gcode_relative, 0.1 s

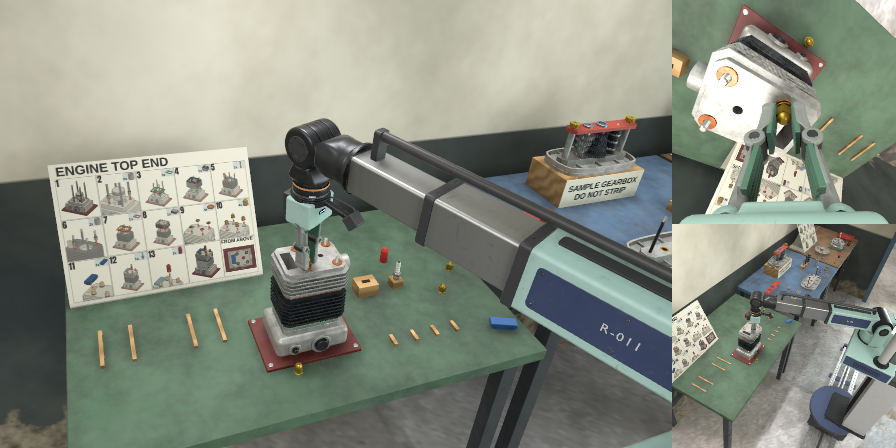R 688 299 229, 0 0 -100, -57 82 0, 14. Base. Camera -109 606 850, 77 -35 -54, -36 -93 8

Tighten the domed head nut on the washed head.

G91 G1 X0.0 Y0.0 Z0.0 A0.0 B0.0 C0.0 S28.1
